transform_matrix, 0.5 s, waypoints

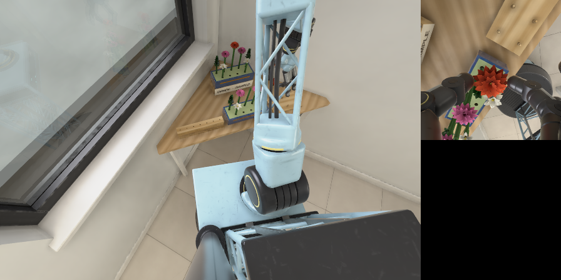R 609 -258 992, -1 -1 -100, -82 -58 2, 46, tips 0 -36 176, 30 99 175, 0 34 178, -30 101 174. Camera 0 194 1667, 42 -7 -90, -16 -99 0
matrix: 0.577 -0.817 -0.010 0.609 -0.817 -0.577 -0.012 -0.258 0.004 0.015 -1.000 0.992; gripper: 0.046; thumb: 0.000 -0.036 0.176; index: 0.030 0.099 0.175; middle: 0.000 0.034 0.178; ring: -0.030 0.101 0.174

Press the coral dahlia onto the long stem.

matrix: 0.578 -0.816 -0.019 0.586 -0.816 -0.578 -0.010 -0.146 -0.003 0.021 -1.000 1.044; gripper: 0.031; thumb: 0.000 -0.025 0.173; index: 0.030 0.095 0.176; middle: 0.000 0.017 0.174; ring: -0.030 0.097 0.176
